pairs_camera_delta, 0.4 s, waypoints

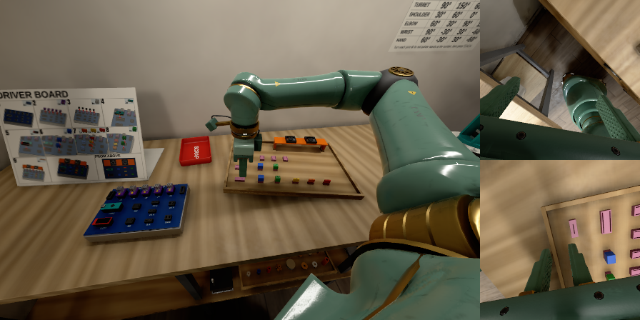R 9 27 471, -1 77 64, 4 -64 77, 25. L -490 159 84, 0 77 64, 79 -39 47, 110. Base. Head -38 40. Camera 412, 0 -77 -64

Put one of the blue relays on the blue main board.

R: position x=+58 y=+7 z=+38 rotation rx=-0.1 ry=+1.1 rz=+0.3 | L: position x=+0 y=+0 z=+0 rotation rx=+0.0 ry=-0.1 rz=+0.1 | base forward=+0 left=+0 turn_left=+0.0
